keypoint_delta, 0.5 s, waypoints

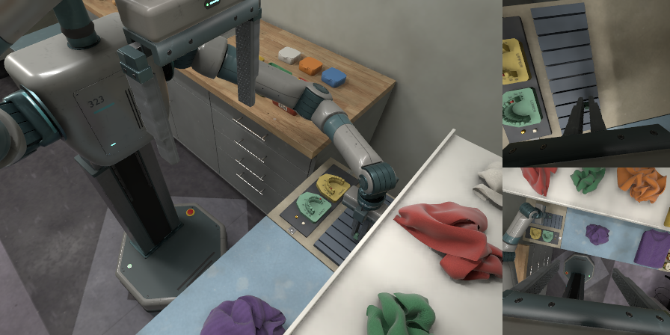R -52 264 292, 0 100 0, -65 0 -76, 128. L 329 856 435, 8 99 -7, 69 -10 -72, 13. Base. Camera 914, 0 77 63, 100 0 0

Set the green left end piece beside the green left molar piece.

R500500500500500500500500500 L466477557467504503512500512 B500500500
